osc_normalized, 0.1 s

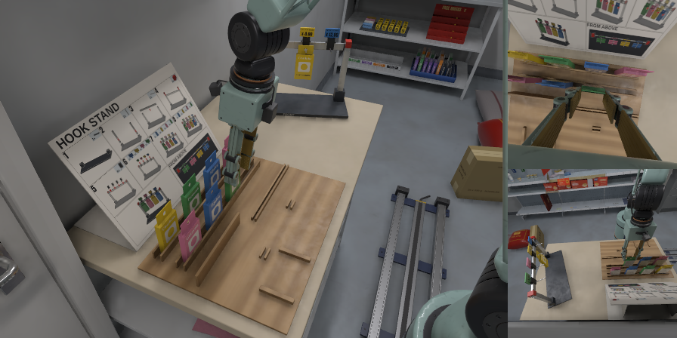R 605 -173 963, 14 0 -99, 0 -100 0, 57. Base. Camera 293 427 1529, 31 -70 -64, -91 -42 1

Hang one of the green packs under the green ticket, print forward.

[0.001, -0.003, 0.067, 0.000, 0.000, 0.000, 0.46, 0.000, 0.000, 0.000]
